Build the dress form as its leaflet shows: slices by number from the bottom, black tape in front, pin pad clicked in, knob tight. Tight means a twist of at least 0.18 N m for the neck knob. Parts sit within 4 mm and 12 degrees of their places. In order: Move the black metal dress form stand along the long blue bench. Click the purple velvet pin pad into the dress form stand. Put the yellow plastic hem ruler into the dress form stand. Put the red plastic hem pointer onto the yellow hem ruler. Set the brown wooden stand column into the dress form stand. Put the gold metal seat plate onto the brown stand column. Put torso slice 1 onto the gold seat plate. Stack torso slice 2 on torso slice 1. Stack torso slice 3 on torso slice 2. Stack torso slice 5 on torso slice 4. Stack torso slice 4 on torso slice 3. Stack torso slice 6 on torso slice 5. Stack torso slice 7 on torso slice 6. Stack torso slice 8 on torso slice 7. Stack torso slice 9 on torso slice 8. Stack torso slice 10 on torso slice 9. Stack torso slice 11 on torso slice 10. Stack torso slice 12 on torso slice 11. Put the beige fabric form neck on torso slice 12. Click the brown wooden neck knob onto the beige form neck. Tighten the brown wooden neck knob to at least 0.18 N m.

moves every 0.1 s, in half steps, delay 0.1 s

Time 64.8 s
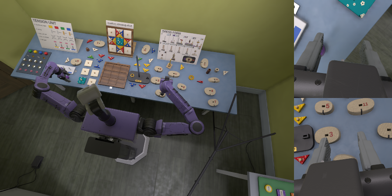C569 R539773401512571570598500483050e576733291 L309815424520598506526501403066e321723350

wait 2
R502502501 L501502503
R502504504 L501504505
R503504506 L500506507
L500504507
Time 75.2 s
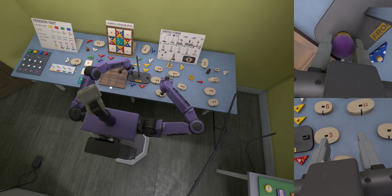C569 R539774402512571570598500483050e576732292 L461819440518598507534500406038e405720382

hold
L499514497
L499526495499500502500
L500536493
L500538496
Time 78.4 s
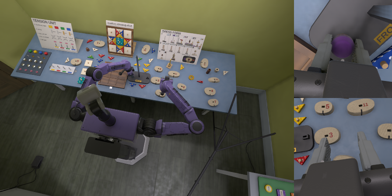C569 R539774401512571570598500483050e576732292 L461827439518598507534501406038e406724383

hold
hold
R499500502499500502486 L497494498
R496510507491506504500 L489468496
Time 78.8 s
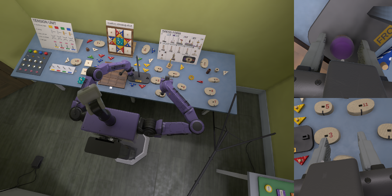C569 R539774402512571569598500483050e576732292 L461827439518598507534500406058e406725383

R491522516482510508500 L479436492
R483536525472516509500 L466404483
R475544532465520512500 L454388468
R471548534461522515500 L444380453
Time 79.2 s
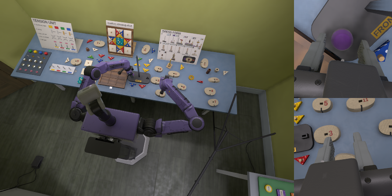C569 R539776403513576564598501479036e575725297 L459820438518598507535500406058e403718382

R470548536460524516500 L439378441500500500500
R471550534460524516500 L436378435
R471550534460524516500 L437378433
R471550534460522516500 L435378432498500499500
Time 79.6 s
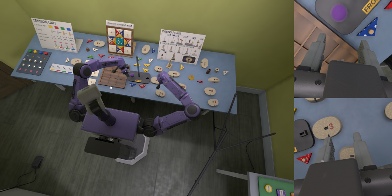C569 R534784409514588545594502466036e568714314 L450802430519598508535501406058e394700375

R469546533461522515500 L435378432
R471540530467520513500 L435380432
R474534524472516512500 L435380432498500499500
R484522516482510508500 L434380434e409448410
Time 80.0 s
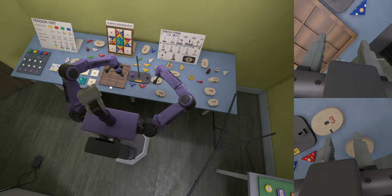C569 R530791414511597524589501455036e560713329 L441783420519598508535501406058e382686362

L433382433499500497500e408458407
R496504502496502502500 L423390437e404470407
L408402444e384492416
L388432458498502499500e346536450
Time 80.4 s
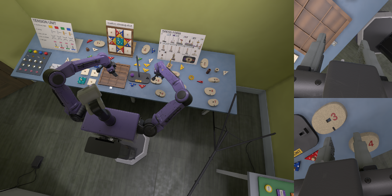C569 R528794416509598515587500451036e556714335 L432767412520598508535501406058e369678348

L371464476498502499500e315584480
L360504497499502497500e314616501
L357532514e334634507
L362552526e361642504
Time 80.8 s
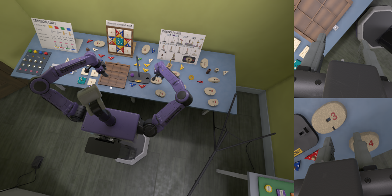C569 R528794416508599515587500451036e556714335 L413757405522597508534500406058e344686341

L367562529500498500500e382650500
R503500499 L371568531500498500500e399658494
L372568529e414666489
L383564526500500500500e435656488
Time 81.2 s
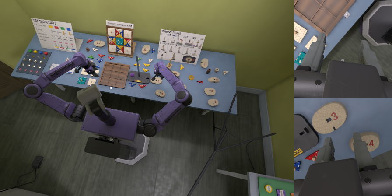C569 R528794416508598515587500451036e556714335 L393765408524597509534500406058e324708341

L401556523e454640487
L433540516e474594489
Le489552496
L484510504501498503500
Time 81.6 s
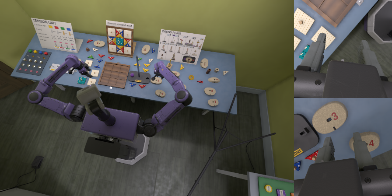C569 R527794416508598515587500451036e556714335 L377773412525596509534500406058e315731339

hold
hold
L498500499
hold
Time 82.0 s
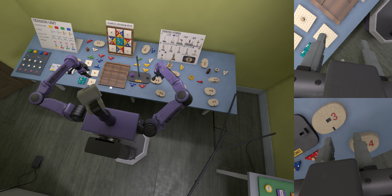C569 R528794416508598515587500451036e556714335 L375774413524597509534500406058e314733339

E498500
E484503
E458508
E423515
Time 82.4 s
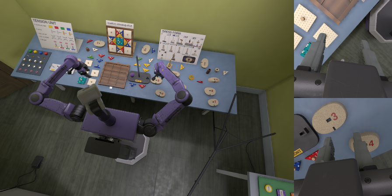C569 R528794416508598515587500451036e556714335 L375774412524597509535500406058e314733339

E389522
E363527
L500500500 E348530
E346530
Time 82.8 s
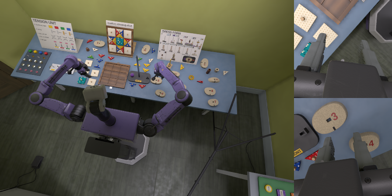C569 R528794416508598515587500451036e556714335 L375774412524597509535500406058e314733339

E357528
E380524
E414517
hold
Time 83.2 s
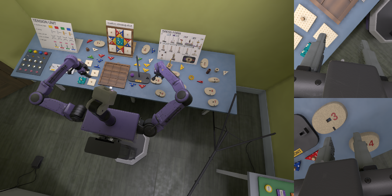C569 R528794416508598515587500451036e556714335 L375774412524597509535500406058e314733339

hold
hold
hold
hold
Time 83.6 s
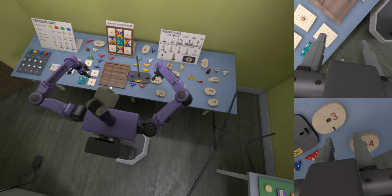C569 R528794416508598515587500451036e556714335 L375774412524597509535500406058e314733339

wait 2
B500500497
B500500486
B500500467
R504500499 L503500500 B500500449
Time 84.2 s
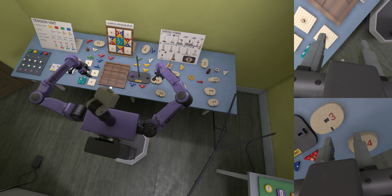C569 R530794414509598515586500449036e557714334 L377775414524597509532500405058e315734340

R506502498 L506498501 B500500436
L507498499 B500500432
R503500497 B500500434
L500500500 B500500445
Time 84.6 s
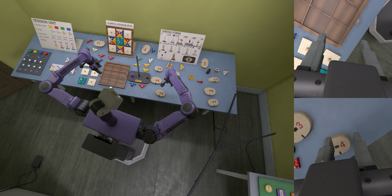C569 R549794399511599513577500436036e563714314 L397774422525597505518500402058e325733360

B500500460
B500500480
R496500502 L497500500 B506500494
R495500504 L494500501 B518500501
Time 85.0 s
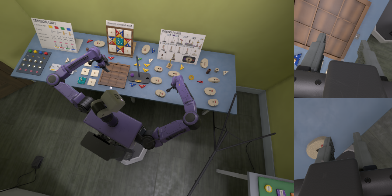C569 R562794384512598512569500427036e565714299 L414774426525597502506500400058e335733373

B534500501
B547500501
B558500501
B563500500
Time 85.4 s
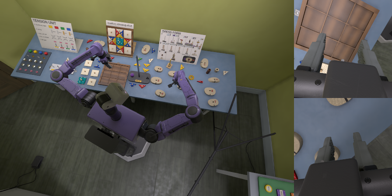C569 R567794398513598512569500428036e570714310 L420774439526597502506501400058e340734383

B564500500
B559500500
L498498496 B551500500
B539500500
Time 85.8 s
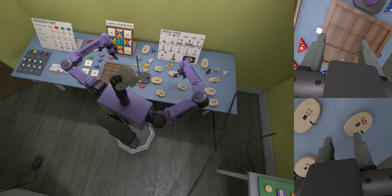C569 R579794420512599512569500428036e582714332 L432775461525597502506500400058e352733405

B525500500
B510500503
B501500514
B498500532
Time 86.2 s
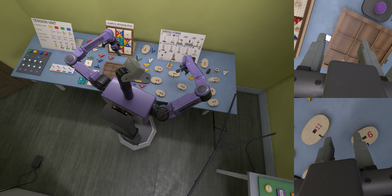C569 R584795429512599512569500428036e587714342 L436775469525597501506500400058e357733415

R496496499 L495498496 B499500550
R496500507 B500500562
L496504504 B500500568
R497500503 B500500568
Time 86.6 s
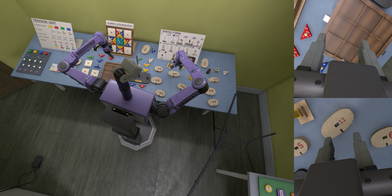C569 R568794444510598514579500438036e585714356 L416774463525597505520500402058e347734401

B500500561
B500500547
B500500529
R506502501 L504500502
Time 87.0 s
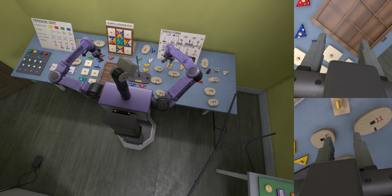C569 R548794459508598515587500451036e578714377 L394774453524597510535500407058e336734381

R506502498 L507500503
hold
hold
hold
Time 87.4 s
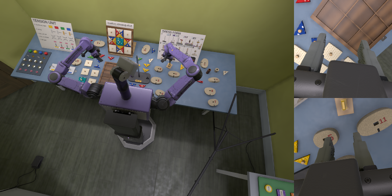C569 R547794460508599515588500452036e577714379 L394774453524597510536500407058e335734378

hold
hold
hold
hold
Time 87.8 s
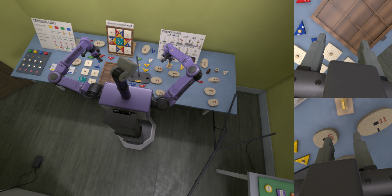C569 R547794460508598515588500452036e577714379 L394775453524597510536500407058e336733379

Re491488501
Re481472504
Re471458503
R498498501e465452505
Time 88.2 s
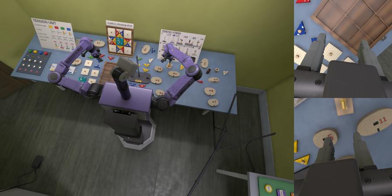C569 R547794459508598515588500452036e576713379 L394775453524597510536500407058e336734379

R498496514508494501500e473464504
R493494529516488501500
R490492538521484502500
R489492540521484502500
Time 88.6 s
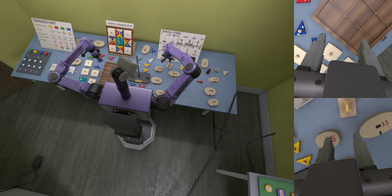C569 R547794461507598518589502454036e572707380 L394775453524597510536500407058e336733379

R487490541521484502500
R485488542522484504500
R485486542522484504500
R486486539522484504500
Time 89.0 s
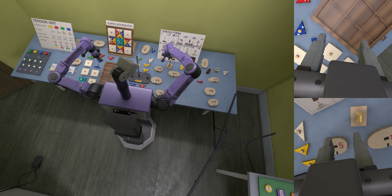C569 R544792468503595531593509464036e573707380 L394775453524597510536500407058e336733379

R485484538521484502500
R483482539524484503500
R482482537524484503500
R481480535524484503500
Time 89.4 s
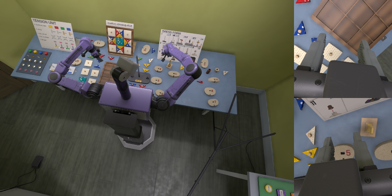C569 R542790474499591542595514473036e574709380 L394775453524597510536500407058e336733379

R480480534521484502500
R480478534521484502500
R480478534521484502500
R480476534524484503500
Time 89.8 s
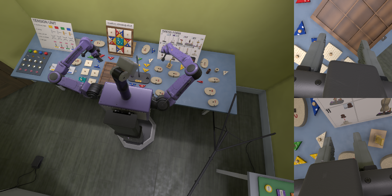C569 R539787479494586551597518483036e575710379 L394775453524597510536500407058e336733379

R480476531522484504500
R481476528522484504500
R481476528521484502500
R476472529524484503500
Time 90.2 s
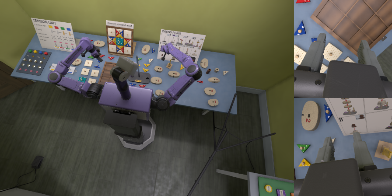C569 R536783484487579560598521493036e576712379 L394775453524597510536500407058e336733379

R477472526524484503500
R477472523521484502500
R476472522521484502500
R474468523522484504500
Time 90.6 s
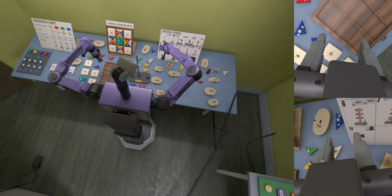C569 R532779488481571568597522504036e577713379 L394775453524597510536500407058e336733379

R476468522522484504500
R477470519521484502500
R475468517521484502500
R473466517524484503500
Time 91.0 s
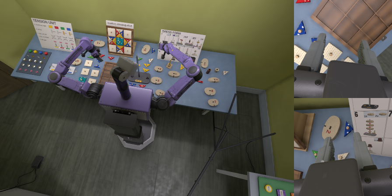C569 R529775491474563573596523515036e578714379 L394775453524597510536500407058e336733379

R473466517524484503500
R473466514522484504500
R474466511521484502500
R474464508521484502500
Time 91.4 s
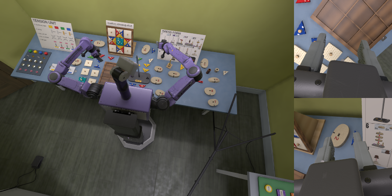C569 R524769494466553578594522526036e578716379 L394775453524597510536500407058e336733379

R473464507522484504500
R473464507524484503500
R473464507522484504500
R473466504521484502500e497496500
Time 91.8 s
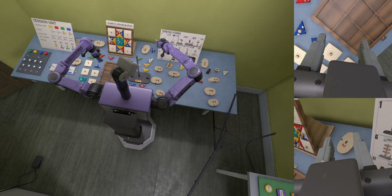C569 R521765495460545580592520535036e579717379 L394775453524597510536500407058e336733379

R474464501521484502500e482468503
R473462499524482503500e477458502
R474460498524484503500
R476464497521484502500
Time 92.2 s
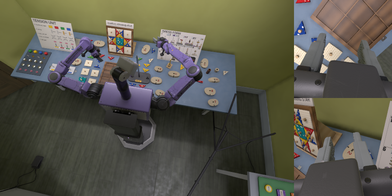C569 R516759495451533581587516546036e578714379 L394774453524597510536500407058e336733379

R475464496521484502500
R474464494521484502500
R474464494522484504500
R474466491521484502500
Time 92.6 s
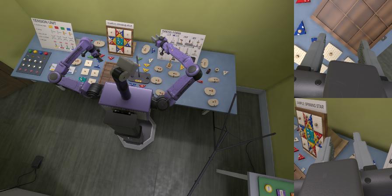C569 R512753495444524580583512555036e577713379 L394775453524597510536500407058e336733379

R476466490521484502500
R475464488522484504500
R476464487522484504500
R477464484522484504500
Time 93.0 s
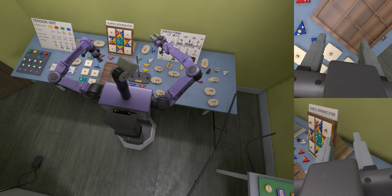C569 R509748493438515577579507561036e577714379 L394775453524597510536500407058e336733379

R477466484521484502500
R479468483521484502500
R477468482521484502500
R478466479522482504500
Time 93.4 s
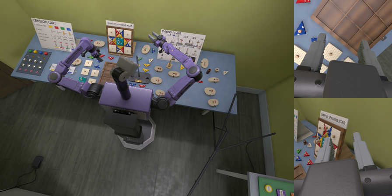C569 R505743491432506573573501568036e578715379 L394775453524597510536500407058e336733379

R480468478522484504500
R481470477521484502500
R483470475521484502500
R482470474521484502500
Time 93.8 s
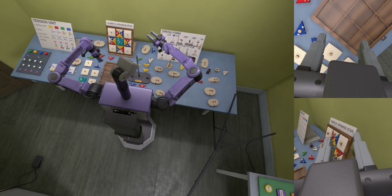C569 R502738488426496567567494574036e579717379 L394775453524597510536500407058e336733379

R485476479517488503500
R491484487511492502500
R495492493
hold
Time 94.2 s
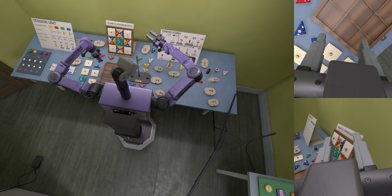C569 R500734484421489561562487578036e579718379 L394775453524597510536500407058e336733379

hold
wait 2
Re503508500
Re510522498
R500500500e514536500
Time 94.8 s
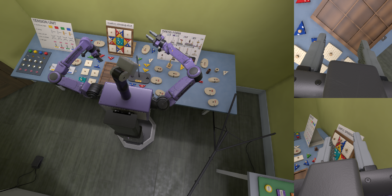C569 R500734484421489560561487578036e579718379 L394775453524597510536500407058e336733379

Re518542497
Re514540500
hold
hold
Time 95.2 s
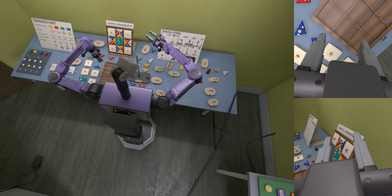C569 R499734484421489560561487578036e582723379 L394774453524597510536500407058e336733379

hold
hold
hold
R510512498492506499500
R520526493481514497500
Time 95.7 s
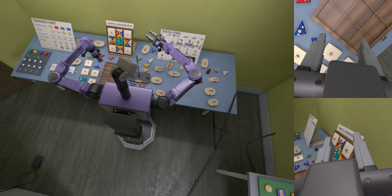C569 R500734484421489560562487578036e582725379 L394775453524597510536500407058e336734379

R532540490471522496500
R537548486462528495500
R540552484459530494500
R542556483458530495500
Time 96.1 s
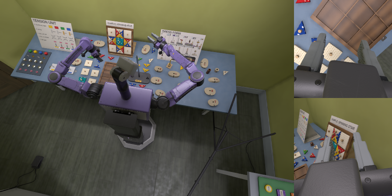C569 R504740483428500570570497572036e585725375 L394775453524597510536500407058e336734379

R545556483458532495500
R545558483457532494500e521520468
R545558483457532494500e516512474
R545556481457532494500e510496479
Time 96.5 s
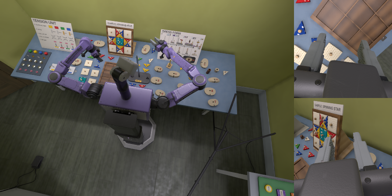C569 R511749481441519579581509558036e589727369 L394775453524597510536500407058e336734379

R545556481458532495500e504490485
R545556481458532495500e504486485
R545556481457532494500e498484494
R544554479457532494500
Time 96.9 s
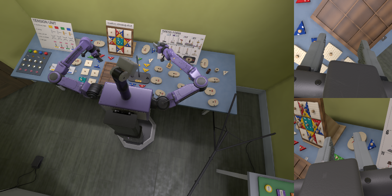C569 R518757478455538581589518541036e591727366 L394775453524597510536500407058e336733379

R544556476455532495500
R544556476457532494500
R544556476458532495500
R546556475457532494500
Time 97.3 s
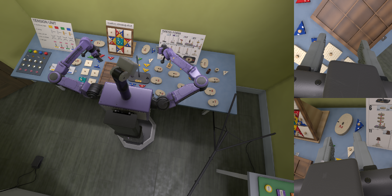C569 R525765475470557576595523520036e590724365 L394775453524597510536500407058e336734379

R546554475458532495500
R545554473455530495500
R543554475457532494500
R542554473457532494500
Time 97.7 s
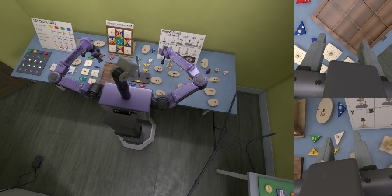C569 R531773472482572567597523502036e588721367 L394775453524597510536500407058e336734379

R544554472457532494500
R543554470458532495500
R544552469458532495500
R543552470458532495500
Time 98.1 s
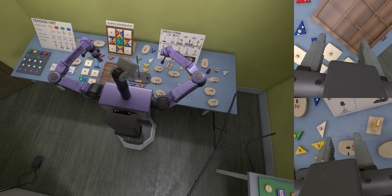C569 R538782467496587549596517478036e585718370 L394775453524597510536500407058e336734379

R543552470455530495500
R541548471457530494500
R537544472461528496500
R530536477468524496500
